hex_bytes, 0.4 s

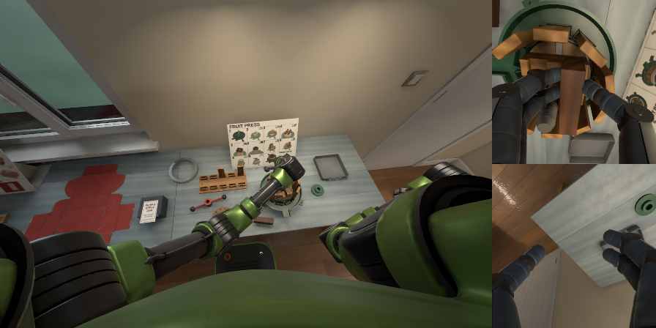R 646 638 210, 7 98 16, -93 0 38, 65, tips 0 -42 145, 12 41 147, -12 40 147. L 162 761 378, 0 100 2, -12 -2 99, 20, tips 0 16 145, 12 -20 146, -12 -20 147. Base. Head -6 59. Camera 950, 0 86 51, 100 0 0

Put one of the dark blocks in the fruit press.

8008008008008008007B78008008008008008008008008008068058298337E0800F5980081581380080080080080E7FF800800800800800
